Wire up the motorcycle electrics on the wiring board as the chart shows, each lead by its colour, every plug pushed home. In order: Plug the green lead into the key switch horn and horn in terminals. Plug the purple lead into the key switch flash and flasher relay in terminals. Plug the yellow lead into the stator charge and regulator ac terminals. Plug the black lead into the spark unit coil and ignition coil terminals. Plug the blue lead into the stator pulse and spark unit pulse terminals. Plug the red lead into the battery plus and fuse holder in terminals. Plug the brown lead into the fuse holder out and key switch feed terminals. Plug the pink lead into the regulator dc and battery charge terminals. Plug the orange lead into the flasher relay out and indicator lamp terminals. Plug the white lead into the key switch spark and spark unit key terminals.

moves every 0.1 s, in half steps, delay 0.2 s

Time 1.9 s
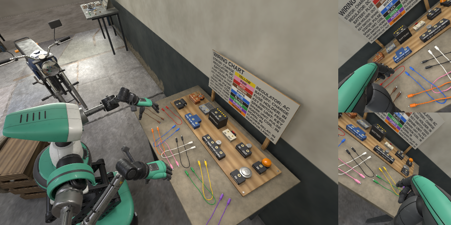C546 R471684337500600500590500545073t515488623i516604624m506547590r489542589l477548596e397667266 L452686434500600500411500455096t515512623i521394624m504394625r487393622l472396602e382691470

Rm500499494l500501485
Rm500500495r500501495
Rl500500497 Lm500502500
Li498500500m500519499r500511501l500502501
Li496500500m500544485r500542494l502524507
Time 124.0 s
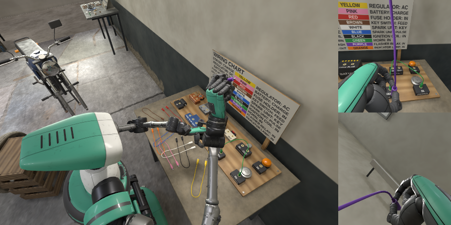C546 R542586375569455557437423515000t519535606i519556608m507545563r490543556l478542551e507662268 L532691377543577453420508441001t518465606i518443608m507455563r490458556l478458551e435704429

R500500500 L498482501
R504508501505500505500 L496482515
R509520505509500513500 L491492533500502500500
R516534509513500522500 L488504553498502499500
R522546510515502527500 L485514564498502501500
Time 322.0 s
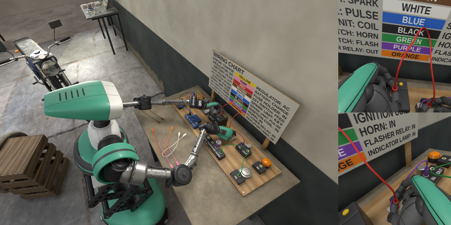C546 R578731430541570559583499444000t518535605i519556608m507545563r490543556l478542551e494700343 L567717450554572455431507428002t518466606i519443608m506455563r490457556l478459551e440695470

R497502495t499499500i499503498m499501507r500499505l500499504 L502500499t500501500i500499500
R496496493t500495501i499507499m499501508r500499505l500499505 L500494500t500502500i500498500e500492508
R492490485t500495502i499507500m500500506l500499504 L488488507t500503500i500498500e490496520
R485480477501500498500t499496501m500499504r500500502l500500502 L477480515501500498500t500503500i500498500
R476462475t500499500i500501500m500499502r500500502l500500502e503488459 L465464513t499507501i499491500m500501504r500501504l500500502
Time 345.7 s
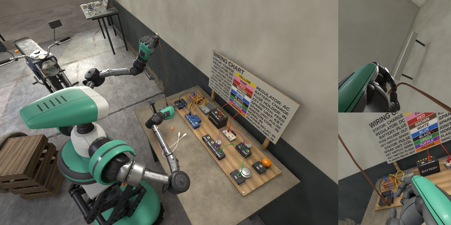C546 R478691453485555582598500518014t517526606i517568607m506543574r490540566l479539559e492698338 L479586471572453551504577564000t514464605i519444608m506455563r490457556l478458551e366649488

R499498496476500496500e511478530
R499500496486500496500
hold
R500500500498500499500
R500498500
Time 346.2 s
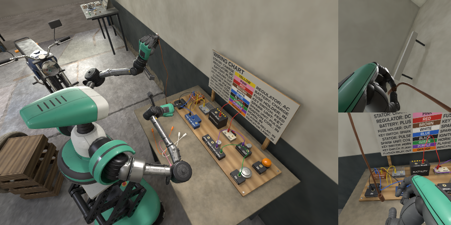C546 R478692451487572568598500519014t517526606i517568607m506543574r490540566l479539559e494694344 L479586471573454551504577564000t514464605i519444608m506455563r490457556l478458551e366649488

hold
R499500502
R503504511503500495500 Lt507483491
R506510522507500489500
R506514533508500486500
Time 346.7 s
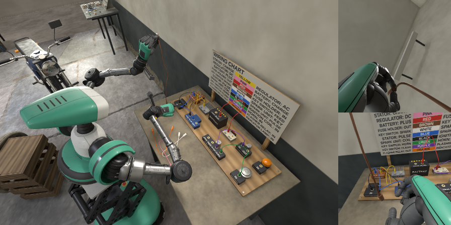C546 R478692451487573567598500519014t517526606i517568607m506543574r490540566l479539559e494694345 L479586471573453551505577564000t514464605i519444608m506455563r490457556l478458551e366649488

R504512540508500486500
R500508539505500489500
R497502534
R496498524
R496498515
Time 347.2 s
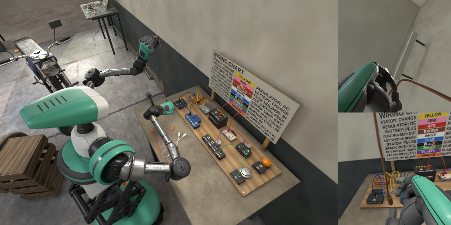C546 R479695461495570571597488519014t517526606i517568607m506543574r490540566l479539559e493697351 L479586471573454551504577564000t518465606i519444608m506455563r490457556l478458551e366649488

R496498507
hold
R500498500
hold
hold
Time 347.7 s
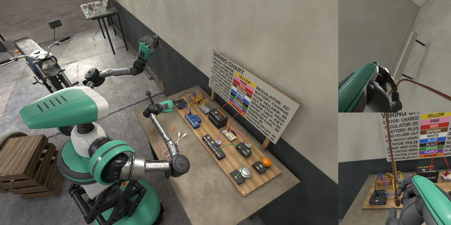C546 R479694463495570571598488519014t517526606i517568607m506543574r490540566l479539559e492697353 L479586471573453551504577564000t518465606i519445608m506455563r490457556l478458551e366649488

R502500499499500502500
R507498498497500505500
R509498498
R506498500497500503500
R502500499
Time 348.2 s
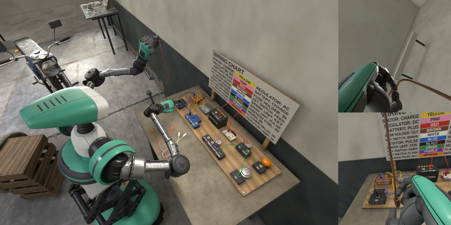C546 R480694463493571570598491519014t517526606i517568607m506543574r490540566l479539559e492697353 L479586471573453551504577564000t518465606i519445608m506455563r490457556l478458551e366649488

hold
hold
R501498498
R501498496
hold
hold
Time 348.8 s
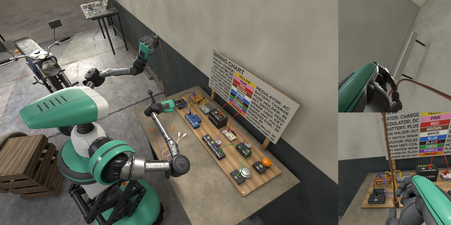C546 R480694463492571570598492519014t517526606i517568607m506543574r490540566l479539559e492697353 L479586471573453551504577564001t518465606i519445608m506455563r490457556l478458551e366649488

hold
Rt500505500i500495500
hold
Ri500495500
Ri500495500
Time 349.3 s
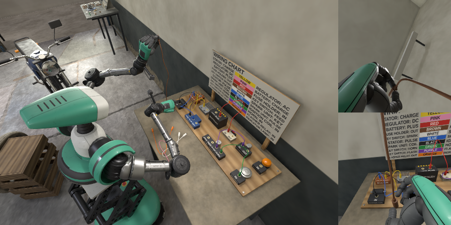C546 R480694462492571570598492519011t517529606i517565608m506543574r490540566l479539559e492697353 L479586471573453551504577564001t518465606i519445608m506455563r490457556l478458551e366649488

Rt500501500i500495500
Rt500502500i500495500
Rt500503500i500495500
Rt500503500i500495500
Rt501502498i501497498
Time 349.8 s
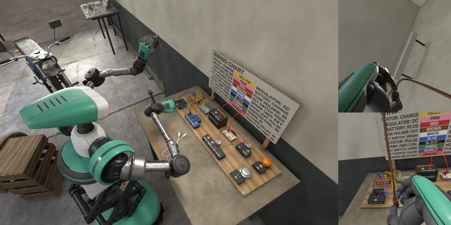C546 R480694462492571570598492519003t517533607i518558608m506543574r490540566l479539559e492697353 L479586471573453551504577564001t518465606i519445608m506455563r490457556l478458551e366649488

Rt501509495i502491494m500500498r500500498l500500498
Rt502516490i503485489m500500497r500500497
Rt502517490i503484489m500500497r500500497l501500497
Rt502517491i503483489m500500497r500500497
R501500498t502513495i502487493m500500497r500500497l501501498
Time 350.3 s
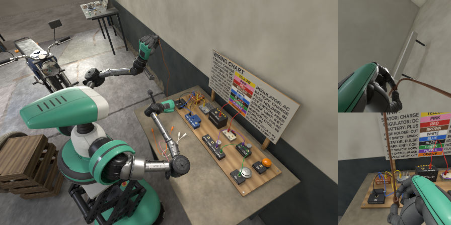C546 R480694462492571570598492519000t517536604i520555607m506544572r490540564l479539558e492697353 L479586471573453551504577564001t518465606i519445608m506455563r490457556l478458551e366649488

Rt502508498i501491496m500500497r500500497l500500498
Rt502506498i501492496m500500497r500500497l500500498
Rm500500497l500500498
Rm500500497r500501497l500501498
hold
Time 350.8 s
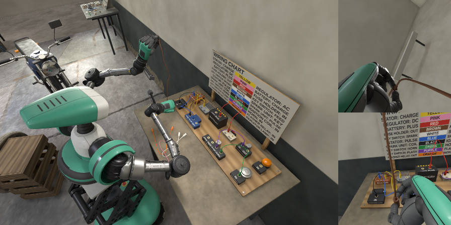C546 R480694462492571570598492519000t517535606i519556608m506544567r490540559l479539554e492697352 L479586471573453551504577564001t518465606i519445608m506455563r490457556l478458551e366649488

R498498499m500501498l500501498
Rm500501498r499501499
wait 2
Rr500502499l500501500
hold
Rt501504498i501495497r500501500
Rt500501500i500499500r500499500l500499500
Rt500499500i500501500 Lt501483491
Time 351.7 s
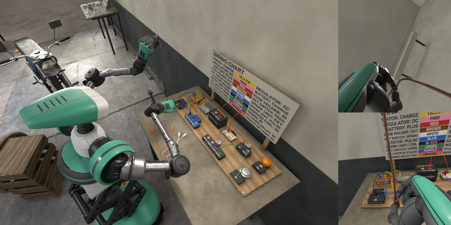C546 R480694462492571570598492519000t518535606i519556608m507545563r490543556l478542551e492697353 L479586471573453551504577564001t518465606i519445608m506455563r490457556l478458551e366649488

Rt500498500i500501500r500499500
Rt500497499i500501499
Ri500502499
Rt500493501i499508499m500499504r500500503l501499502
Rt500496501m500500506r500499504l501499505
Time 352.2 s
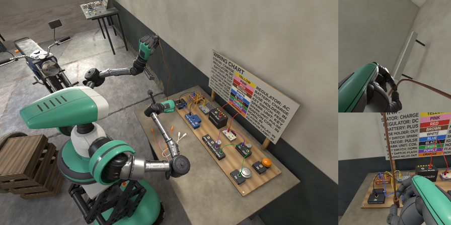C546 R480694462492571570598492519004t518532605i518558608m507545563r490541556l478541551e492697353 L479586471573453551504577564000t518465606i519445608m506455563r490457556l478458551e366649488

Rt500498501i499505500m500500506r500499507l501499505
Rt500501500m500500506
Rm500499505r500500504l500500502
Rl500500502
Rm500500502r500500502
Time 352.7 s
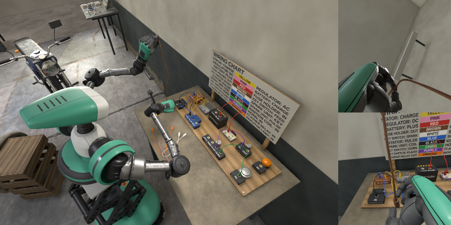C546 R480694462492571570598492519012t518528606i517566607m507544571r490540563l479539557e492697353 L479586471573453551504577564000t518465606i519445608m506455563r490457556l478458551e366649488

Rl500500502
hold
Rl501500501
hold
hold
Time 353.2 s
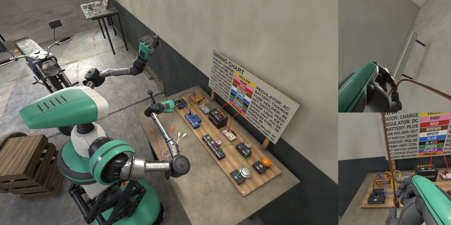C546 R480694462492571570598492519011t518528606i517566607m507543574r490540566l478539559e492697353 L479586471573453551504577564000t518465606i519445608m506455563r490457556l478458551e366649488

R501496498496502499500
R500494494495502497500
R499494496
R499498498498500499500
hold
hold
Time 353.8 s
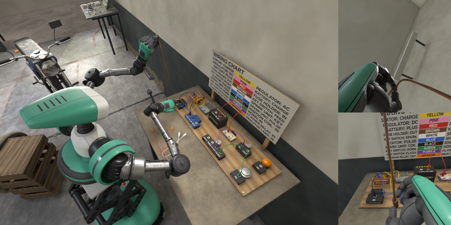C546 R480693461494573568598491518011t518528606i517566607m507543574r490540566l479539559e493696353 L479586471573453551505577564000t517465606i519445608m506455563r490457556l478458551e366649488

Rt500503500i500498500
R500498500t500505500i501495500
hold
Ri501495500
Ri500495500
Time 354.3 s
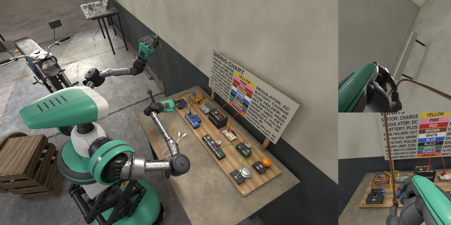C546 R480693461494573568598491518006t518532606i518563608m507543574r490540566l479539559e493696354 L479586471573453551504577564000t517465606i519445608m506455563r490457556l478458551e366649488

Rt500501500i500495500
Ri500498500
Rt501505497i501495497m500500499r500500499l500500499
Rt502512493i503489493m500500497r500500497l500500497
Rt502517490i504484489
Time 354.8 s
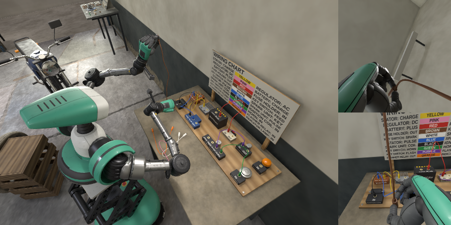C546 R480693461494573568598491518002t518534606i518558608m507543574r490540566l479539559e493696354 L479586471573453551504577564000t517465606i519445608m506455563r490457556l478458551e366649488

Ri502484489m500500497r500500497l501500497
Rt502517491i501482489m500500497r500500497
Rt502513494i502486492m500500497l501501498
Rt502508497i502490495m500500497r500500497l500500498
Rt502506498i501492496m500500497l500500498
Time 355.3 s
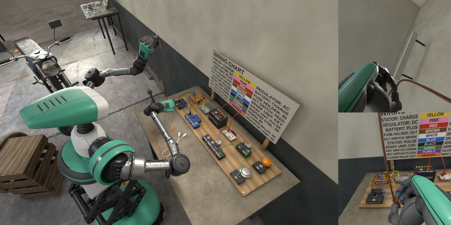C546 R480693461494573568598491518000t517536605i519556608m507544569r490540561l479540555e493696354 L479586471573453551504577564000t517465606i519445608m506455563r490457556l478458551e366649488

Ri500492495m500500497r500501497l500500498
R500500500t502507497m500500497l500501498
hold
Rm500501498r499501499l500501499
hold
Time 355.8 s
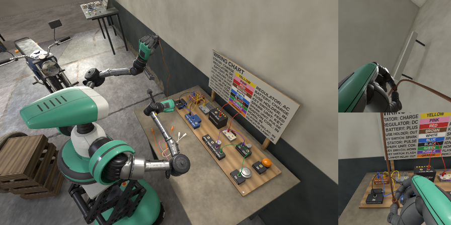C546 R480693461494573568598491518000t518535606i518557608m507544564r490541557l479541552e493696354 L479586471573453551504577564000t517465606i519445608m506455563r490457556l478458551e366649488

Rt501509496i502491494m500501499r500501499l500501499
Rr500501499
Rt500505498i501495497
Rt500499500i500499500r500499501l500499501
Ri500501500r500499501
Rt500498500i500501500
Rt500498500i500502499
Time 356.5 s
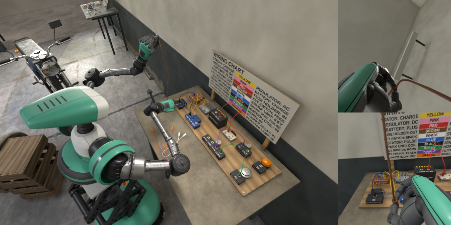C546 R480693461494573568598491518003t518534606i518558608m507545563r490541557l478541552e493696354 L479586471573453551504577564000t517465606i519445608m506455563r490457556l478458551e366649488

Rt500497501i499503500
Rt500494501i499507499m500499504r500500502l501499502
Rt499496500i499506500m500498507l501499504
Rt500499500m500498508r500499506l500499503
Rm500500506r500499504
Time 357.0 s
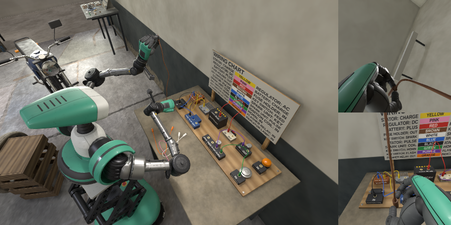C546 R480693461494573568598491518012t518528607i518565607m507544567r490541559l479540554e493696354 L479586471573453551504577564000t517465606i519445608m506455563r490457556l478458551e366649488

Rm500501504l500500502
Rr500500502
Rm500500502r500500502
Rr500500502l500500502
Rr500500502
hold
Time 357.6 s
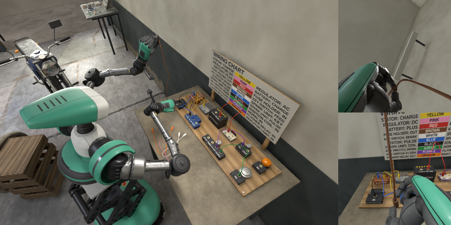C546 R480693461494573568598491518011t518528607i517566608m507543574r490540565l478540558e493696354 L479586471573453551504577564000t517465606i519445608m506455563r490457556l478458551e366649488

Rl501500501
Rt500503500i501497500
R501498498t500505500i501495500
Ri501495500
Ri500495500
Ri500495500
Rt500502500i501495500
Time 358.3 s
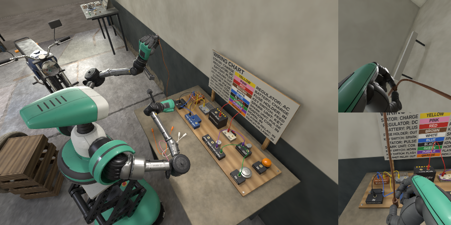C546 R480693461494573568598491518004t518533607i518561608m507543574r490540566l479540559e493696353 L479586471573453551504577564000t517465606i519445608m506455563r490457556l478458551e366649488

Rt500501498i501497498
Rt501508494i502492494m500500497r500501498l500500498
R500500500t502515490i503486490r500500497
Rt502517491i503485490m500500497r500500497l501500497
Ri503483490m500500497r500500497
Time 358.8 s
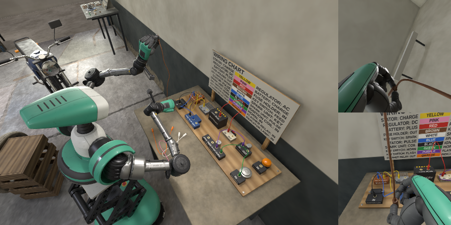C546 R480693461494573568598491518000t518535605i519557607m507543572r490540564l479540558e493696353 L479586471573453551504577564000t517465606i519445608m506455563r490457556l478458551e366649488

Rt501513495i503487493m500500497r500500497l501501498
Rt501508498i502491496m500500497r500500497l500500498
Rt501506498i502492496m500500497r500500497l500500498
Rm500500497l500500498
Rt501507497m500500497r500501497l500501498
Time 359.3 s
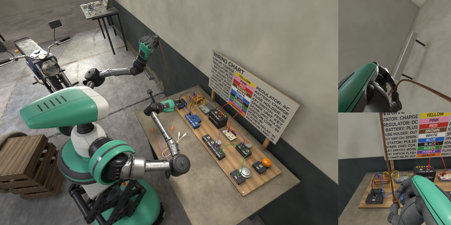C546 R480693461494573568598491518000t518535605i520556608m507543567r490540560l479540554e493696353 L479586471573453551504577564000t517465606i519445608m506455563r490457556l478458551e366649488

Rt501505498i500495497m500500499r500500499l500500499
Rt500501499i500499499m500500501r500500501l500500501
Rt500499500i500501500m500500502
Rt500498500i500501500r500500501
Rt500497501i500501500
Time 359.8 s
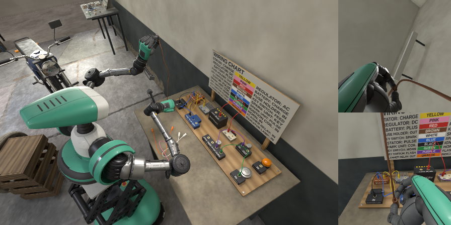C546 R480693461494573568598491518001t518535605i519558608m507543566r491540559l479540553e493696353 L479586471573453551504577564000t517465606i519445608m506455563r490457556l478458551e366649488

Rt500497500i500502500
Rt500494500i500507499m500500502r500500502l500500501
Rt500496500i499506499m500500504l500499504
Ri498504500m500500505
Rm499500505r500500502l500499504
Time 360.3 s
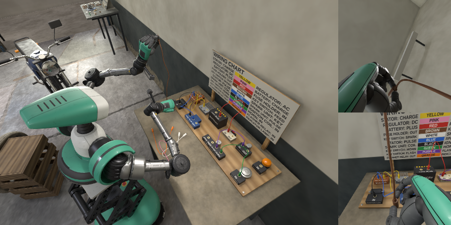C546 R480693461494573568598491518010t517529606i519563608m507543568r491540561l479540554e493696353 L479586471573453551504577564000t517465606i519445608m506455563r490457556l478458551e366649488

R498500499l500500502
Rr500500502
Rr500500502l501500501
hold
Rr499500502
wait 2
Rt500504501i500496500
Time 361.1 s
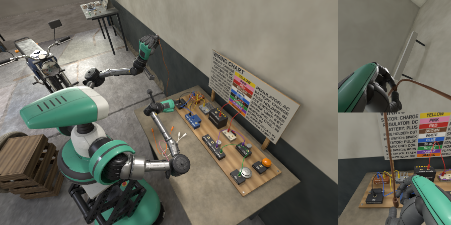C546 R480693461494573568598491518012t518528606i518565608m506543574r490540565l479539560e493696353 L479586471573453551504577564000t517465606i519445608m506455563r490457556l478458551e366649488

Ri501495500
R501498498t500504500i501494499
Rt500503500i501494500
Ri500495500
Rt500502500i500495500
Rt500502497i500496497
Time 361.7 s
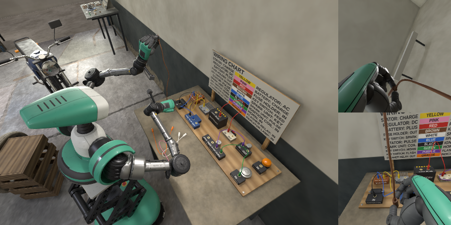C546 R480693461494573568598491518003t518533607i519558608m506543574r490540566l479539560e493696353 L479586471573453551504577564000t517465606i519445608m506455563r490457556l478458551e366649488

Rt501510494i502490493m500500498r500501498l500500498
Rt502517490i503484489m500500497r500500497
Rm500500497l501500497
Rt502518491i504482489m500500497r500500497
Rt502512494i502486492m500500497r500500497l501501497
